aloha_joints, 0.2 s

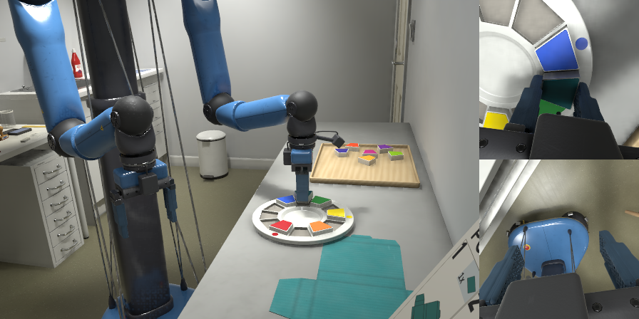R joints -12 4 110 0 -113 12, 439 -142 87, 0 0 -100, 0 -100 0, 94. L joints 8 3 101 0 -105 -142, 452 265 41, 0 0 -100, -71 70 0, 40. Torso joints 735. Camera 1193 -393 474, -80 51 -32, 55 83 -6
[0.132, 0.058, 1.768, 0.000, -1.825, -2.481, 0.43, -0.202, 0.062, 1.914, 0.001, -1.975, 0.204, 1.00, 0.735]

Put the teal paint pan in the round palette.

[0.132, 0.057, 1.762, 0.000, -1.818, -2.480, 0.37, -0.202, 0.061, 1.914, 0.001, -1.975, 0.204, 1.00, 0.735]
